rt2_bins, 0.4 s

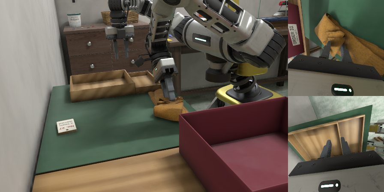R 335 -260 118, 0 0 -100, -100 7 0, 30. L 262 68 28, 4 57 -82, -5 -82 -57, 31. Base. Camera 587 796 350, -29 -89 -36, -94 33 -5

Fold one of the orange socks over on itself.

0 128 128 128 128 128 128 185 126 112 147 120 129 128 180 128 128 128
